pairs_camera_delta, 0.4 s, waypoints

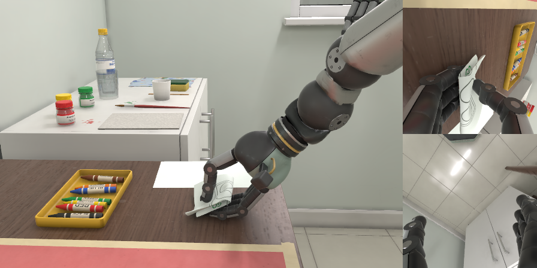R 425 -248 1062, 2 96 29, -76 21 -62, 126, tips 0 -75 145, 23 74 147, 0 74 147, -23 74 147. L 21 108 683, -67 64 38, -70 -71 -3, 0, tips 0 12 145, 23 -5 146, 0 -6 146, -23 -6 146. Camera 1088, -1 -96 -29

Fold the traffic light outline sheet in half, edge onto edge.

R: position x=+0 y=+0 z=+0 rotation rx=+0.0 ry=+0.0 rz=+0.1 | L: position x=+0 y=+1 z=+1 rotation rx=-0.1 ry=+0.0 rz=-0.1 grip=+23 thumb thumb_x=+0 thumb_y=+14 thumb_z=+1 index index_x=+0 index_y=-16 index_z=+1 middle middle_x=+0 middle_y=-16 middle_z=+1 ring ring_x=+0 ring_y=-16 ring_z=+2
